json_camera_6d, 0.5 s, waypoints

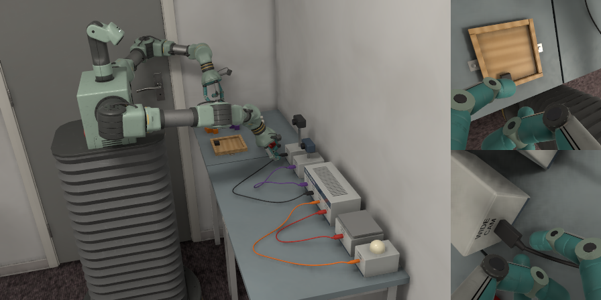R 227 23 2078, 55 69 47, -81 58 9, 23, tips 0 28 101, 14 5 143, -15 4 143. L -32 -221 2229, 30 95 4, 42 -10 -90, 31, tips 0 -29 102, 18 -10 147, -18 -11 146. Base. Camera 1033, -7 -89 -46
{"right": {"position": [0.227, 0.023, 2.078], "rotation": [0.210, 0.429, -0.879, -0.806, 0.585, 0.093], "gripper": 0.023, "thumb": [0.000, 0.028, 0.101], "index": [0.014, 0.005, 0.143], "middle": [-0.015, 0.004, 0.143]}, "left": {"position": [-0.032, -0.221, 2.229], "rotation": [0.856, -0.289, 0.430, 0.420, -0.097, -0.902], "gripper": 0.031, "thumb": [0.000, -0.029, 0.102], "index": [0.018, -0.010, 0.147], "middle": [-0.018, -0.011, 0.146]}, "base": [0.000, 0.000, 0.000]}

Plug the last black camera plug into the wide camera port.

{"right": {"position": [0.228, 0.023, 2.078], "rotation": [0.210, 0.429, -0.879, -0.806, 0.585, 0.093], "gripper": 0.031, "thumb": [0.000, 0.027, 0.100], "index": [0.018, 0.011, 0.147], "middle": [-0.019, 0.010, 0.147]}, "left": {"position": [-0.031, -0.220, 2.230], "rotation": [0.856, -0.288, 0.430, 0.421, -0.097, -0.902], "gripper": 0.031, "thumb": [0.000, -0.029, 0.102], "index": [0.017, -0.009, 0.147], "middle": [-0.018, -0.010, 0.147]}, "base": [0.000, 0.000, 0.000]}
